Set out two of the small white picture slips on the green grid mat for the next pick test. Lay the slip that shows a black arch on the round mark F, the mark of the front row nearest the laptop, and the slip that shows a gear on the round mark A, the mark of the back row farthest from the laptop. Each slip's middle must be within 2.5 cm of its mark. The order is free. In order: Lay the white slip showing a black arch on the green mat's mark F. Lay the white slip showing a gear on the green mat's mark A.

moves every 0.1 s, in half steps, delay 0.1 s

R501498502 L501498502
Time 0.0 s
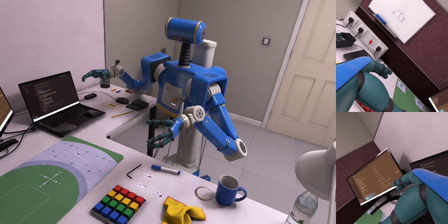C526 R408606550508516402401490490096t515488623i521606624m504606625e461652657 L495609428401513489487482598096t515512623i521394624m504394625e600654473

Lt507496501i500497499m500499500
Lt537474501i501491496m500491499
Lt557443487i503475486m500478495
L503496501t549419466i505470479m500462483
Lt509413453i504473478m500465479
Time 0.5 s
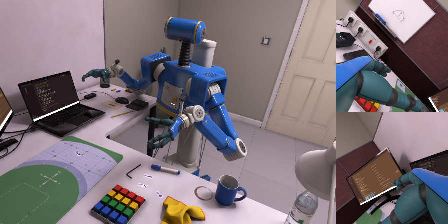C526 R408606550508516402401491490096t515488623i521606624m504606625e461652657 L495609428401513489487482597089t553487623i522384620m504383624e600654473

Lt485440464
Lt479470483i501495495
Lt487491497i499500500m501500500
Lt495506506i493523517m500527518
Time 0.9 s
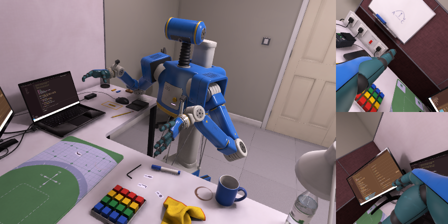C526 R408606550508516402401490490096t515488623i521606624m504606625e461652657 L495609428401513489487482597032t563401577i526361602m504348604e600653473

Lt492521512i490557526m499573518
Lt483535510i494577518m501598482
Lt471543500i498560505m503574453
Lt474535494m503532456
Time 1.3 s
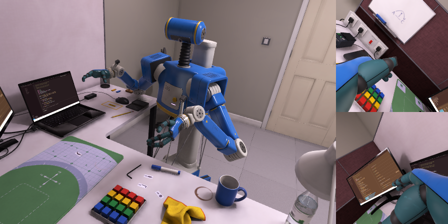C526 R408606550508516402401490490096t515488623i521606624m504606625e461652657 L495609428401513489487482597000t550418588i516415629m504425619e600653473

Lt483522494m501506480
Lt491511496m500501494
Lt496503497
Rt507504501i500503499m500501500 Lt497502498i501505498
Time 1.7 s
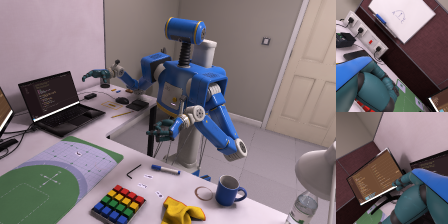C526 R408606550508516402401490490096t515488623i521606624m504606625e461652657 L495609428401513489487482597000t524454582i517447626m506457575e600653473

Rt537526501i501509496m500509499
Rt557557487i503525486m500522495 Lt499501500i500503499
Rt549581466i505530479m500538483 Li500503499
Rt509587453i504527478m500535479
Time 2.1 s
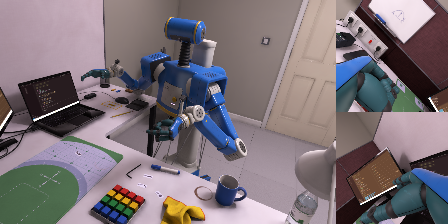C526 R408606550508516402401491490088t553513623i522616620m504617624e461652657 L495609428401513489487482597000t521455580i517452624m506457575e600653473

Rt485560464 Li500501500
Rt479530483i501505495 Li500501500
Rt488509497i499500500m501500500 Li500499500
Rt495494506i493477517m500473518
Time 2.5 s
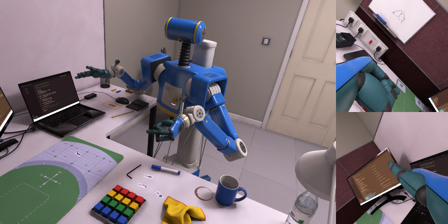C526 R408606550508516402401490490031t563599577i526639602m504652604e461652657 L495609428401513489487482597000t521456580i517453624m506457575e600653473

Rt492479512i490443526m500427518
Rt482465510i494423518m501402482
Rt468459500i499436504m502426453
Rt466458497i501469498m502468456
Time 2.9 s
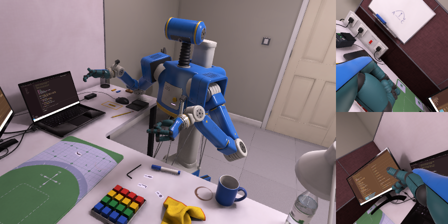C526 R408606550508516402401491490000t557589585i516585629m504575619e461652657 L495609428401513489487482597000t521456580i518455624m506457575e600653473

Rt468458496m501494480
Rt470458492i500494499m500499494
Rt473462494i501489498m500500498
Rt474462497i501493499m501500500
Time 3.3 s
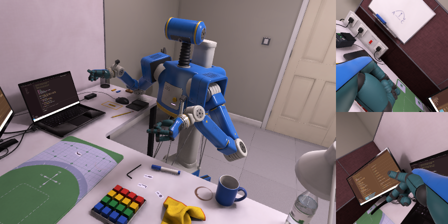C526 R408606550508516402401491490000t551587591i515560628m506543575e461652657 L495609428401513489487482597000t521456580i518455624m506457575e600653473

Rt472457514i500508501m500501512
Rt471445528i502527501m498512534
Rt466421536i504534499m497542546
Rt463402536i503530496m498555534
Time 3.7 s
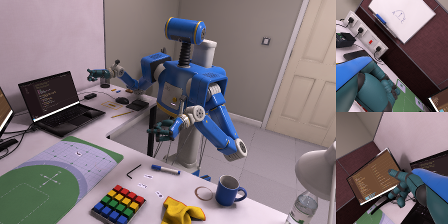C526 R408606550508516402401490490000t554589588i515573629m506545591e461652657 L495609428401513489487482597000t521456580i518455624m506457575e600653473

Rt467398536i502521496m500546515
Rt475400536
Rt481400539m501512500
Rt485398540
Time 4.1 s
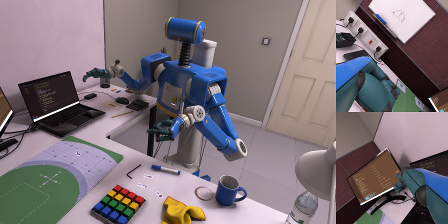C526 R408606550508516402401490490000t532593584i513601625m503600626e461652657 L495609428401513489487482597000t521456580i518455624m506457575e600653473

Rt493403542i503503500
Rt512416544i507507498m502504499
Rt535436537i508518491m502515497
Rt534469521i510530480m502527491
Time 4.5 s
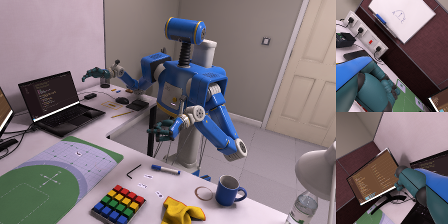C526 R408606550508516402401490490001t540592582i515609622m502608625e461652657 L495609428401513489487482597000t521456580i518455624m506457575e600653473

Rt498531479i509528479m501537482
Rt487560461
Ri503507493m500513489
Rt485519488i500501499m500506494
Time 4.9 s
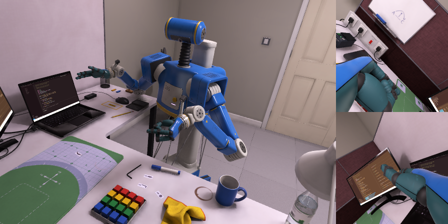C526 R408606550508516402401490490037t568592582i526641600m504648608e461652657 L495609428401513489487482597000t521456580i518455624m506457575e600653473

Rt493502500i496487512m500493505
Rt496485509i490457527m499453520
Rt489471512i491428526m500408502
Rt479459506i496428513m502410462
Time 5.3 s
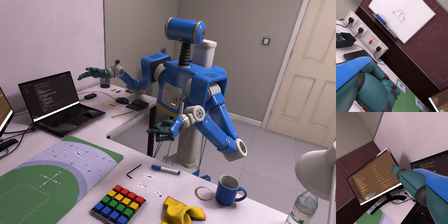C526 R408606550508516402401490490016t555598581i521626614m504633617e461652657 L495609428401513489487482597000t521456580i518455624m506457575e600653473

R503496501t471459496i500447499m503448454
Rt479471494i501475496
Rt487483498m501497492
Rt493494498i500497499m500499494
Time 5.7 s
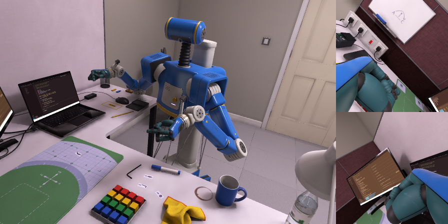C526 R408606550508516402401490490000t527548582i517551626m506544579e461652657 L495609428401513489487482597000t521456580i518455624m506457575e600653473

Rt497498498i500497499
R501490502e500492500 L501490502e500494500
R501478502t498499499e500480500 L501478502e500482500
R501464502e500466500 L501464502e500466500
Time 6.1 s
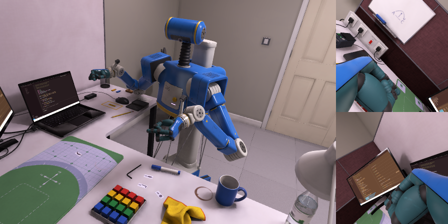C526 R408606550508516402401491490000t522545581i517548625m506543574e461652657 L495609428401513489487482597000t521456580i518455624m506457575e600653473

R503454501e499458498 L503452501e499456498
R503444501e493452499 L503444501e497450495
R501444502e493452499 L503444501e496450493
R501448502e496454500 L501448502e498454496
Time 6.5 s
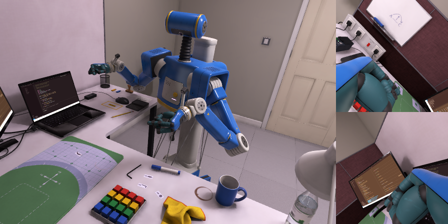C526 R408596550508516402401490490000t521544581i517548625m506543574e460644657 L495599428401513489487482597000t521456580i518455624m506457575e600645472

R501452502e500456500 L501452502e499456498
R503452501e500456500 L501454502e500456500
R503452501e500456500 L501454502e500456500
R503452501e500456500 L501452502e500454500
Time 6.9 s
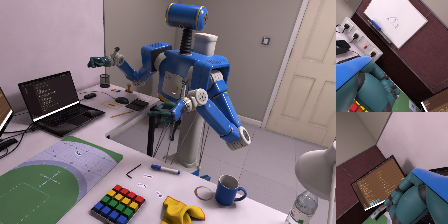C526 R408586550508516402401491490000t521544581i517548625m506543574e459635657 L495590428401513489487482597000t521456580i518455624m506457575e600636472

R501454502e502456499 L503452501e500456500
R501454502e502456499 L503454501e501456502
R501454502e500456500 L503454501e500456500
R503456501e500456500 L501456502e500458500
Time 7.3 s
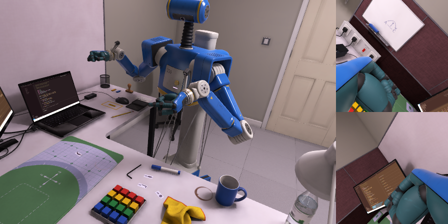C526 R408577550508516402401490490000t521544581i517548625m506543574e459626657 L495581428401513489487482597000t521456580i518455624m506457575e600627472

R503456501e500458500 L501454502e500458500
R501454502e502458499 L501454502e500458500
R501456502e504456500 L503456501e502456504
R501466502e510458502 L503466501e504460512
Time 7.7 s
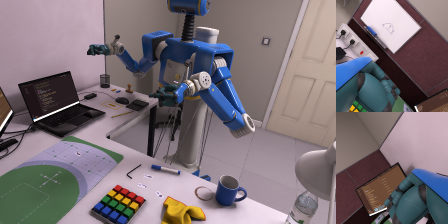C526 R408569550508516402401490490000t521544581i517548625m506543574e459617657 L495572428401513489487482597000t521456580i518455624m506457575e600618472

R503480501e510474502 L501480502e503476510
hold
hold
hold
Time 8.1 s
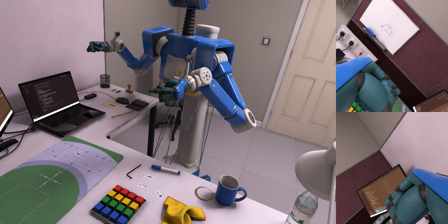C526 R408566550508516402401490490000t521544581i517548625m506543574e461611657 L495569428401513489487482598000t521456580i518455624m506457575e600613473

hold
hold
hold
B501502508
R501496502 L503496501 B501506523
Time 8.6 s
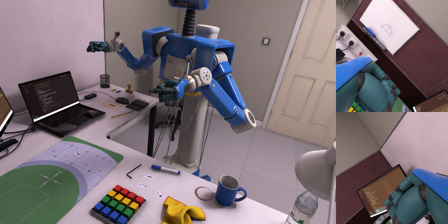C526 R408565550508516402401490490000t521544581i517548625m506543574e461611657 L495569428401513489487482597000t521456580i518455624m506457575e600613473

B502511541
B503515556
B504517565
B504519569
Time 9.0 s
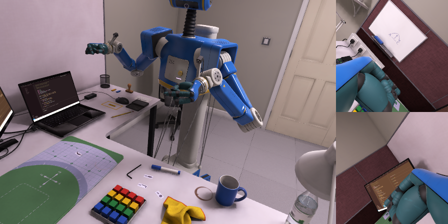C526 R412566533518516403402491480000t521544581i517548625m506543574e455611645 L511568421403513479477482596000t521456580i518455624m506457575e612613476

B503518567
B503516560
B502511547
B502507531
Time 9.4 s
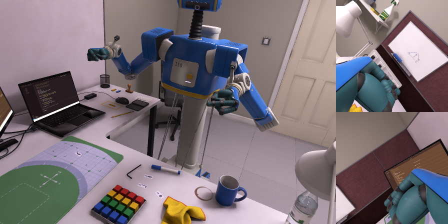C526 R428565502536516408408490462000t521544581i517548625m506543574e447611621 L546569411409513461459482590000t521456580i518455624m506457575e634613485

hold
hold
hold
hold
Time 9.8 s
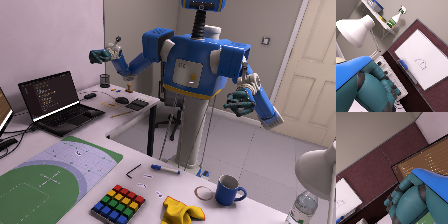C526 R433565495541516410410490457000t521544581i517548625m506543574e446611614 L556569410411513456455482587000t521456580i518455624m506457575e639613488

hold
hold
hold
hold
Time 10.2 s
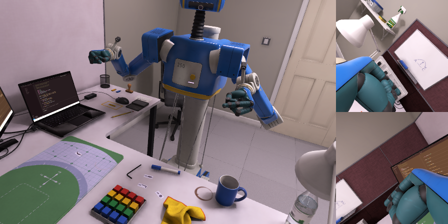C526 R432565495541516410410490457000t521544581i517548625m506543574e446611614 L555568410411513456455482587000t521456580i518455624m506457575e639613488

hold
R495506496502498504500 L481500507496504497500
R492516488502498508500 L460506514494506492500
R486528482503498510500 L438516520490510489500
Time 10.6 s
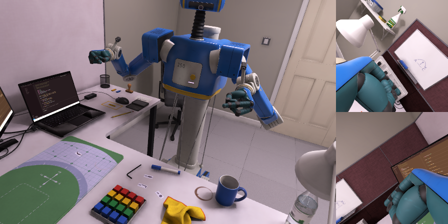C526 R432565495541516410410490457000t521544581i517548625m506543574e445611614 L555569410411513456455482587000t521456580i518455624m506457575e639613488

R486536482504496512500 L425526525488512486500e476510483
R486544482506496515500 L416536529486516482500e474512484
R486550482506494517500 L410540530484516481500e469514484
R485556480507494519500 L408546531484518481500
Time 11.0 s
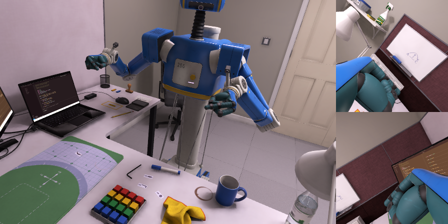C526 R429573491542523412412484454000t521544581i517548625m506543574e444610614 L540574415409518463461494592000t521456580i518455624m506457575e634615484

R483560480507494519500 L410550530485518480500
R485562479507494519500 L412552530485518480500
R485564480507494519500 L411554528484516481500e459516490
R487564480506494521500 L412554530485516483500e458514488
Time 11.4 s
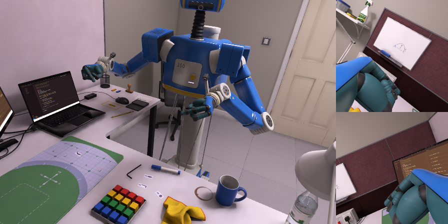C526 R426584487542531415416477450000t521544581i517548625m506543574e442607615 L524583420408526470471507595000t521456580i518455624m506457575e625619482

R488564481506494521500 L414556529485518483500
R488562481508494520500 L415556528485518480500
R488562481507494519500 L415556528485518480500
R487564480507494519500 L414558529484518481500e452508484
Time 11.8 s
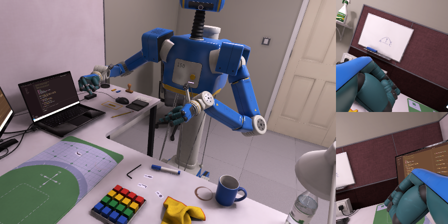C526 R423600482540543419424467445000t521544581i517548625m506543574e438603615 L503597427409536478486522596000t521456580i518455624m506457575e616622480

R487564480507494519500 L415558528484516481500e451506483
R488564481508494520500 L415558528484516481500e448504482
R488564481506494521500 L415558528486518482500
R489564483506494521500 L415560528486518482500
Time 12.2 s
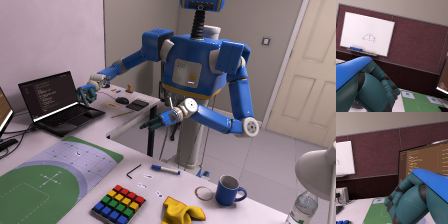C526 R420614478537552423431460440000t521544581i517548625m506543574e433600611 L486609433412545484500534594000t521456580i518455624m506457575e606624477

R491566482508494520500 L417560527485516480500
R491564482508494520500 L417560527484516481500e438496485
R490564480508494520500 L417560527484518481500
R491564482508494520500 L417562527485518480500
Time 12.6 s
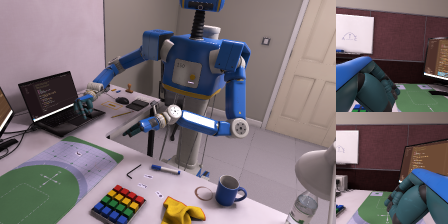C526 R417628475533561428440454435000t521544581i517548625m506543574e429597606 L468622439417555488516543589000t521456580i518455624m506457575e594624475

R491562482507494519500 L420562528485516480500
R492558484507496519500 L420562528484516481500e427490493
R493556486506496517500 L420562528484518481500e423486495
R495552487506496515500 L423560526486516482500e422482497
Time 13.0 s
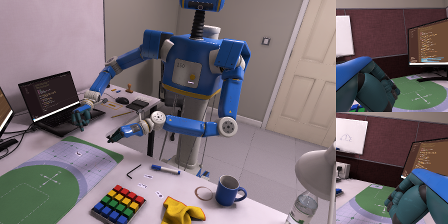C526 R414641471526568432449450430000t521544581i517548625m506543574e426597598 L451636444424565491532549581000t521456580i518455624m506457575e579623474

R495546487506494515500 L423560526486516482500
R496544488506496515500 L431558524487514484500
R495538491504496512500 L438554520488514486500
R499534494502498508500 L451546518493508490500
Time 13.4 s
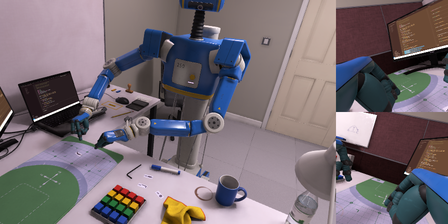C526 R412652468521574436457448426000t521544581i517548625m506543574e425599592 L436649449431572492547552571000t521456580i518455624m506457575e564620475

R497528495 L458540515
R500528496 L466534513e447488527
R500520496 L474528511e456482516
R501512497 L487514505
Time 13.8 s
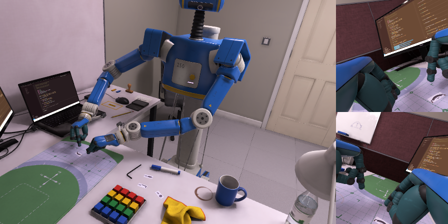C526 R411659467520575436459447425000t521544581i517548625m506543574e425601588 L427659453434575492552552568000t521456580i518455624m506457575e552618481

hold
hold
hold
hold
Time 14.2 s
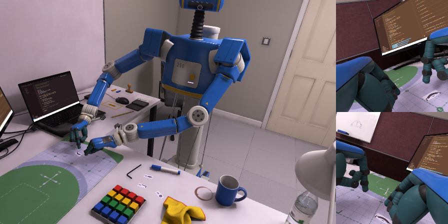C526 R411661467519575437459447425000t521544581i517548625m506543574e425601587 L425661453434575492552552568000t521456580i518455624m506457575e549616482

hold
R505494502 L505494502
hold
R505494502 L505494502
hold
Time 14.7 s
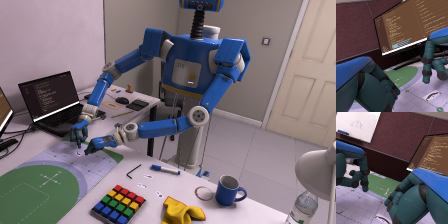C526 R411661467520575437459447425000t521544581i517548625m506543574e425601587 L425661453434575492551552568000t521456580i518455624m506457575e550616482

hold
R497508499 L497508499e485492501
R494518496 L494520496e473486505
R493526495 L491528496e467484510
